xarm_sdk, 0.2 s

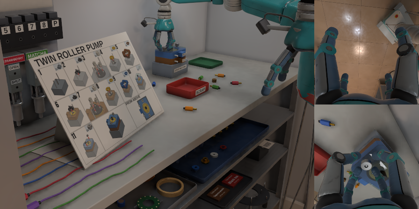R 479 -665 133, 0 -1 -100, -72 -70 0, 34, tips 0 -24 123, 23 0 123, 0 24 123, -24 0 123. L 418 280 265, 0 0 -100, 0 -100 0, 126, tips 0 73 123, 73 0 123, 0 -73 123, -73 0 123. Base. Camera 808 845 484, -18 -91 -37, -98 19 1
right.set_servo_cartesian([478.9, -664.9, 132.8, 179.7, -0.2, -45.9])
right.set_gripper_position(231)
right.move_thumb(0.0, -23.9, 123.1)
right.move_index(23.3, 0.0, 122.9)
right.move_middle(0.0, 23.7, 122.8)
right.move_ring(-23.6, 0.0, 123.0)
left.set_servo_cartesian([418.4, 280.0, 265.5, 180.0, 0.1, 0.1])
left.set_gripper_position(850)
left.move_thumb(0.0, 72.7, 123.1)
left.move_index(72.8, 0.0, 123.1)
left.move_middle(0.0, -72.8, 123.1)
left.move_ring(-72.8, 0.0, 123.1)
base.move(0.0, 0.0, 0.0)

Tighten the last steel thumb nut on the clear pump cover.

right.set_servo_cartesian([478.7, -664.9, 132.7, 179.5, 0.3, -19.4])
right.set_gripper_position(235)
right.move_thumb(0.0, -23.7, 122.9)
right.move_index(23.5, 0.0, 122.9)
right.move_middle(0.0, 24.2, 123.0)
right.move_ring(-24.0, 0.0, 123.1)
left.set_servo_cartesian([418.3, 279.9, 265.5, 180.0, 0.1, 0.1])
